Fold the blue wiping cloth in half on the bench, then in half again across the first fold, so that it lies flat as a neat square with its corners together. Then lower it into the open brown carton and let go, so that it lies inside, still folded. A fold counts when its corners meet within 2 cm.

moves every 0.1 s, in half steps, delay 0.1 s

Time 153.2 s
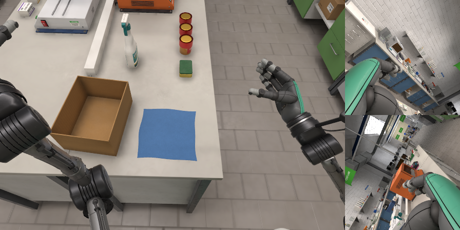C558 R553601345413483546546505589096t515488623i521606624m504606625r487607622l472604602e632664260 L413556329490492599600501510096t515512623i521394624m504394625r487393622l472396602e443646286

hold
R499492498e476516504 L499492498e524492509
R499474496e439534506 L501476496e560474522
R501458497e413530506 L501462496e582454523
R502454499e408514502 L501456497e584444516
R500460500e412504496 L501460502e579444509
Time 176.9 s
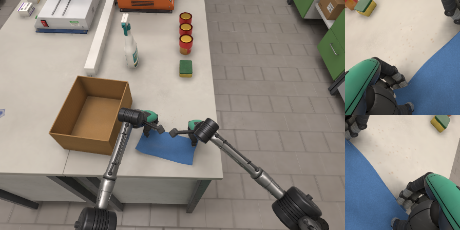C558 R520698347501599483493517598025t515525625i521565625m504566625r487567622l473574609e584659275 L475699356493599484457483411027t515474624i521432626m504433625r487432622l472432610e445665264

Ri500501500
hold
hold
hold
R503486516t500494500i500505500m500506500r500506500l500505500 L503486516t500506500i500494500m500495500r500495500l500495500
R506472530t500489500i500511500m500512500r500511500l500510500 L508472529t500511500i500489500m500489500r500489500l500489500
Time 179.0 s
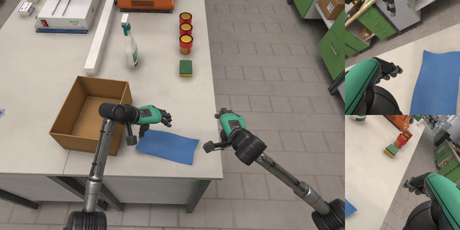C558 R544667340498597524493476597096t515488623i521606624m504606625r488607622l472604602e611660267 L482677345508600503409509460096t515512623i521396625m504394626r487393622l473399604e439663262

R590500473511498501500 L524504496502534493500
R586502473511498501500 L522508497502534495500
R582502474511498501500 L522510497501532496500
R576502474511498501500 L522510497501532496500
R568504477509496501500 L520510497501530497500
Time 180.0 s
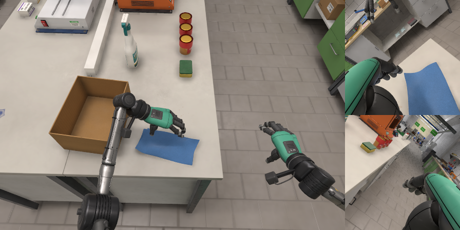C558 R580667329495591541490459591096t515488623i521606624m504606625r488607622l472604602e649643233 L492681343517599498402517510096t515512623i521396625m504394626r487393622l473399604e447658272

hold
R500500500500498500500
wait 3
R500498500
hold
hold
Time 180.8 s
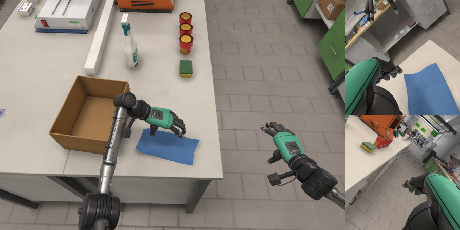C558 R581667329495591541489459591096t515488623i521606624m504606625r488607622l472604602e651641231 L493681343518598498402518511096t515512623i521396625m504394626r487393622l473399604e448658272

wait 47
L514510504502504506500
L530522509501508510500
L544534512502510512500
L551542512503512514500
L550550510503512516500
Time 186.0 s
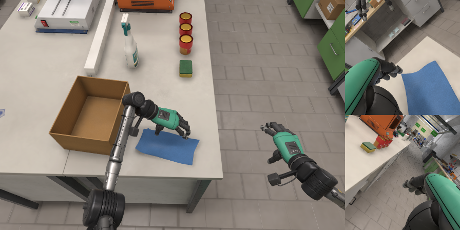C558 R581667329495591541489459591096t515488623i521606624m504606625r488607622l472604602e651641231 L498686345512599498402512516096t515512623i521396625m504394626r487393622l473399604e452657275

L543552509503508516500
L531548504505506513500
L522540501503504509500
L513528500503502508500
L506518500
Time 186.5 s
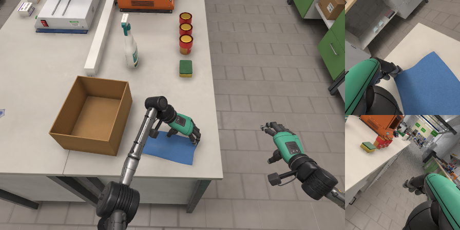C558 R581667329495591541489459591096t515488623i521606624m504606625r488607622l472604602e651641231 L508699347499600500403499524096t515512623i521396625m504394626r487393622l473399604e461656278

L502510499
hold
hold
hold
hold
L495486498
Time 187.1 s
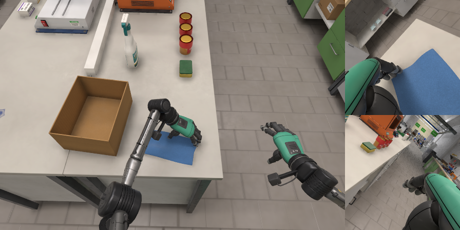C558 R581667329495591541489459591096t515488623i521606624m504606625r488607622l472604602e651641231 L509701347497600501403497524096t515512623i521396625m504394625r487393622l473399604e461657278

L486472496m501499499
L466470495499500498500m500499500
L447478493498500494500
L442494490497500492500
L449510492498500494500m500501500
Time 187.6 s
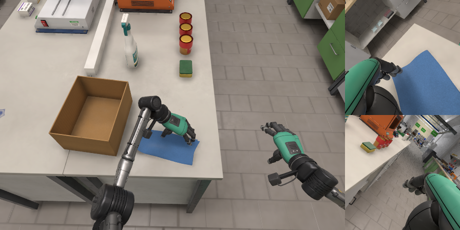C558 R581667329495591541489459591096t515488623i521606624m504606625r488607622l472604602e651641231 L500696345500600500403500524096t515512623i521396625m504393625r487393622l473399604e456657277

L466518495
L482522498
L496514499500500500500
hold
hold
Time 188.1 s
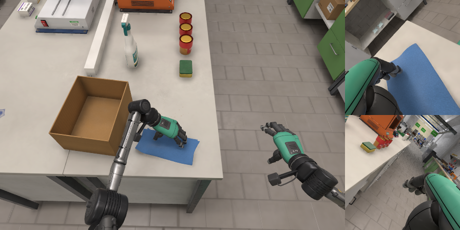C558 R581667329495591541489459591096t515488623i521606624m504606625r488607622l472604602e651641231 L494700344502600500403502524096t515512623i521396625m504394625r487393622l473399604e452658274

L500500500
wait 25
L499502498
L500506500
L500510500
L500510500
L500510500
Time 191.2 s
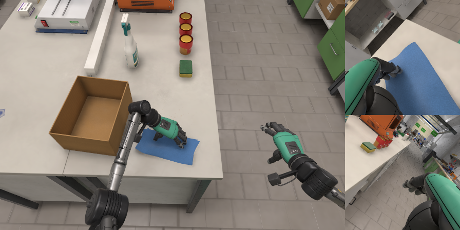C558 R581667329495591541489459591096t515488623i521606624m504606625r488607622l472604602e651641231 L494702344502600500403502524096t515512623i521396625m504394625r487393622l473399604e453658274

L500512500
L500498500
hold
hold
hold
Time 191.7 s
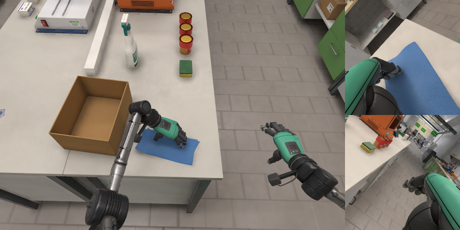C558 R581667329495591541489459591096t515488623i521606624m504606625r488607622l472604602e651641231 L494702345501600500403502524096t515512623i521396625m504394625r487393622l473399604e453658274

L499500498
hold
hold
L500500500499498498500
L499504498499492498500
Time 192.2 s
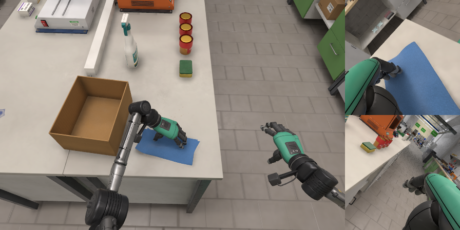C558 R581667329495591541489459591096t515488623i521606624m504606625r488607622l472604602e651641231 L494702344502600500403502524096t515512623i521396625m504394625r487393622l473399604e453659274

L499506496500484500500
L498506494500476500500
L497504492499470498500t503499500
L497504491497466499500
L499506490497464499500t504498501
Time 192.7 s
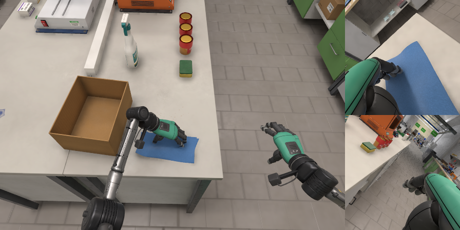C558 R581667329495591541489459591096t515488623i521606624m504606625r488607622l472604602e651641231 L494702343502600500400502504096t513513622i521396625m504394625r487393622l473399604e450662269

L497506492499464498500t504498501
L499506490499464498500
L499506490499462498500t505497501
L497506491499462498500t505496501
L497506491499462498500t505496501
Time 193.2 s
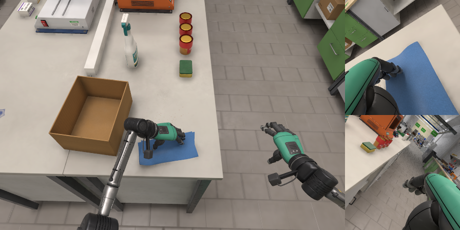C558 R581667329495591541489459591096t515488623i521606624m504606625r488607622l472604602e651641231 L494702341502600501404502471096t514513622i521396625m504394625r487393622l473399604e446668260

L499506490499462498500t505496501
L501506489499464498500
L501506489499464498500
L501506489499462498500
L499506490499462498500
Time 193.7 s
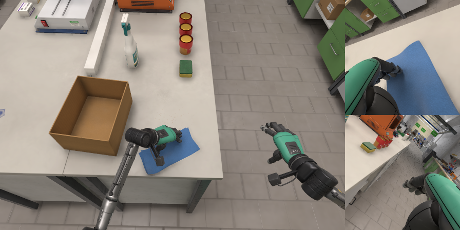C558 R581667329495591541489459591096t515488623i521606624m504606625r488607622l472604602e651641231 L494702339501600501420502440096t515509623i521396625m504394625r487393622l473399604e444673251

L501506489499462498500
L501506489499464498500t504500500
L501506489499464498500
L501508489501462497500
L501506489501462497500
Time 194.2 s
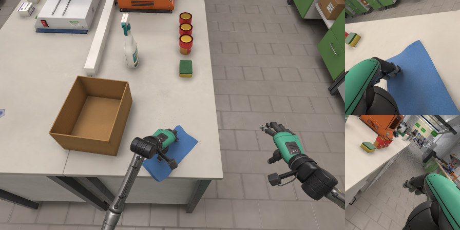C558 R581667329495591541489459591096t515488623i521606624m504606625r488607622l472604602e651641231 L494702337501600501445502417096t516508623i521396625m504394625r487393622l473399604e445677245

L501508489500462500500
L501508491500462500500
L501506489499464498500
L501506489499466498500
L501506491500468500500
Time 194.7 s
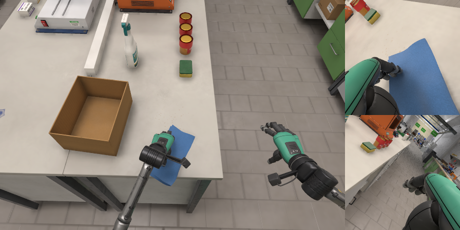C558 R581667329495591541489459591096t515488623i521606624m504606625r488607622l472604602e651641231 L494702335501600501476502403096t516508623i521396625m504394625r487393622l473398604e451681239

L502506493501474502500
L500508494502478499500t502500500
L501506496500484500500
L502506495500490500500
hold
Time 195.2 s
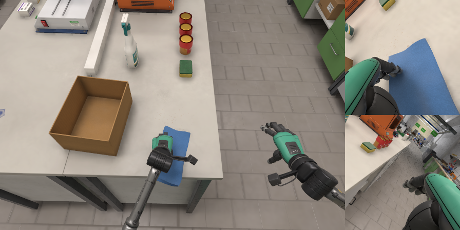C558 R581667329495591541489459591096t515488623i521606624m504606625r488607622l472604602e651641231 L494702333501600501496501400096t516508623i521396625m504394625r487393622l473398604e456683237

hold
L500498500500498500500
L500492500
L500490500t501500499
L500490500t498503500
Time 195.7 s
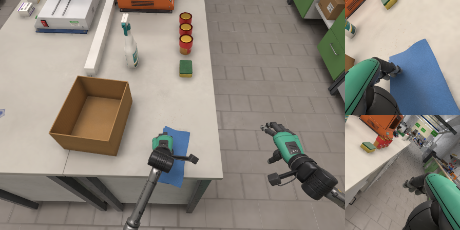C558 R581667329495591541489459591096t515488623i521606624m504606625r488607622l472604602e651641231 L494701333501600502498502400096t518508623i521396625m504394625r487393622l473398603e457683237

Lt497503500
Lt497503500
Lt499501500l499498499
hold
hold
hold
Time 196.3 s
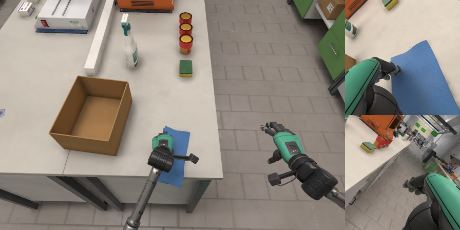C558 R581667329495591541489459591096t515488623i521606624m504606625r488607622l472604602e651641231 L494700333501600502498502400096t515512623i521396625m504394625r487393622l472396603e457683238

L499498498
hold
L500500500
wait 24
L501498497502500499500i500501500r500501500
L501490485508502499500t500494501i500506501m500506500r500506500l500504502
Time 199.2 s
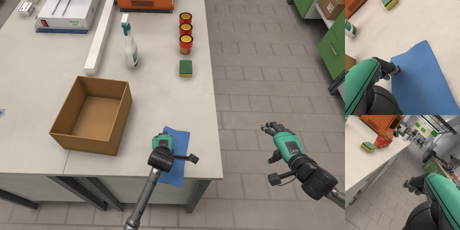C558 R581667329495591541489459591096t515488623i521606624m504606625r488607622l472604602e651641231 L494700333501600502498502400096t515512623i521396625m504394625r487393622l472396602e457683237

L502484468515504499500t500489501i500511500m500512500r500512500l500509504
L501486453521506499500t500488501m500512500r500512500
L501492442527508499500t500494500i500505498m500511500r500510500l500504502
L503496435531508498500t500495500i500500499m500505500r500505500l501505503
L505498433533508497500t500496500i500502500m500501500r500503500
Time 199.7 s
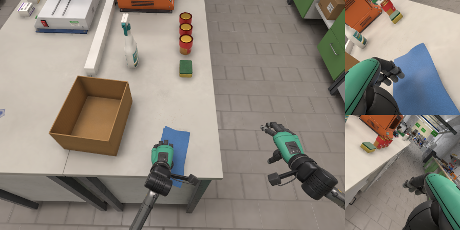C558 R581667329495591541489459591096t515488623i521606624m504606625r488607622l472604602e651641231 L495697323503598521493521402075t515499624i521409625m504409625r487408622l472404607e451684223

L503502435534508499500t500485501i500508501m500503500
L504506437534508499500t500497500i500502500m500501500
L504508444533508497500t500502500
L502512451533508497500
L500522464533506497500
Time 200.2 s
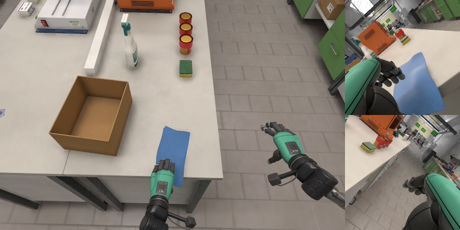C558 R581667329495591541489459591096t515488623i521606624m504606625r488607622l472604602e651641231 L496697307508587549487550414068t515494625i521412625m504411625r487410622l473409608e446676192

L501530478532504495500
L501534502530502496500
L502532525524500496500
L502512537514500497500
L500488538
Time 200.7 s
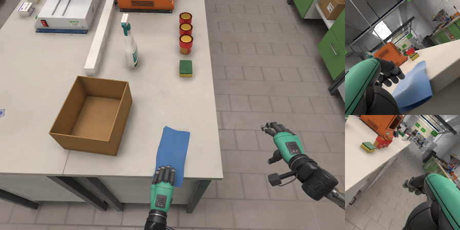C558 R581667329495591541489459591096t515488623i521606624m504606625r488607622l472604602e651641231 L497703308512570570488571431070t515495625i521411625m504411625r487410622l473409608e466672177

L498476526
L499476511
L501484502
hold
hold
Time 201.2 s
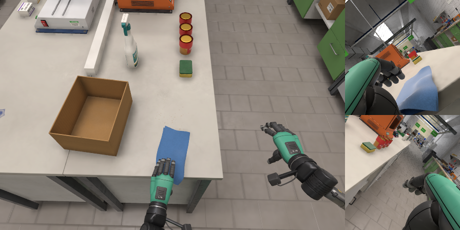C558 R581667329495591541489459591096t515488623i521606624m504606625r488607622l472604602e651641231 L497699312512570571488572431070t515495625i521411625m504411625r487410622l473409608e462676182

hold
L498500501
hold
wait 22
L499502498t500497500i500505500m500504500r500504500l500506501
L498502494i500506500m500505500r500505500l500507501
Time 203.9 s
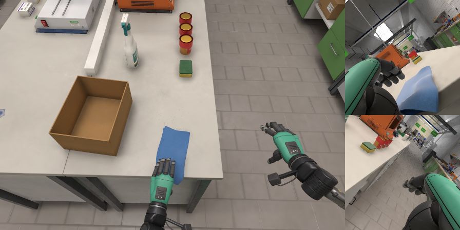C558 R581667329495591541489459591096t515488623i521606624m504606625r488607622l472604602e651641231 L497699313512570571488572431070t515495625i521411625m504411625r487410622l473409608e462676182

L498504494i500506500m500505500r500505500l500506500
L500504494t500497500i500505500m500505500r500505500l500504500
L500504494i500505500m500505500r500505500l500504500
L498504494t500497500i500505500m500505500r500505500l500505500
L498504494t500497500i500505500m500505500r500505500
